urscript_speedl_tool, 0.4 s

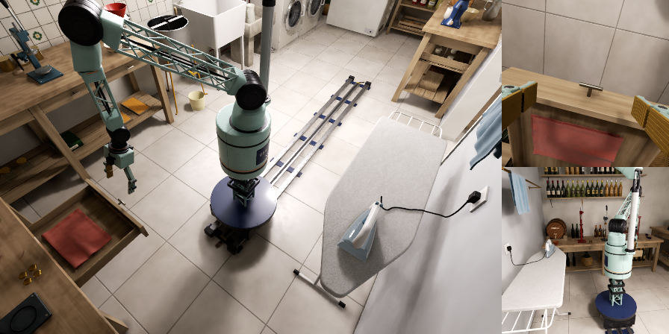R -682 1136 835, -26 95 -18, 83 12 -55, 152. Base. Camera 1864, 1 76 65, 100 -2 0

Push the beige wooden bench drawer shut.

speedl(in_tool([0.038, 0.015, 0.126, -0.12, -0.46, 0.10]), a=5)
rq_move(95)
set_base([0.000, 0.000, 0.000])
